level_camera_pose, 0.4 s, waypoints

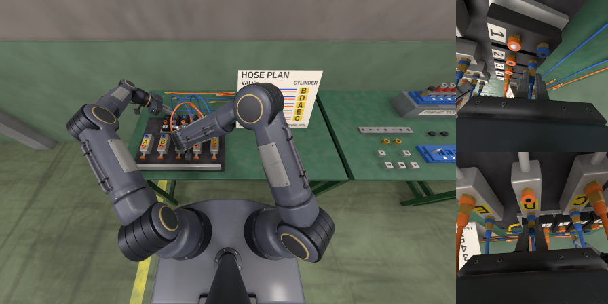R -159 618 462, 0 75 67, -100 0 0, 10. L -309 618 610, 63 76 17, -25 0 97, 10. Base. Head 0 60. Camera 715, 0 87 50, 100 0 0
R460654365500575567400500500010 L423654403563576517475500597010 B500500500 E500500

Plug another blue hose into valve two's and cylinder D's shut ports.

R460659365500576565400500500000 L423659402562576516475500597000 B499501500
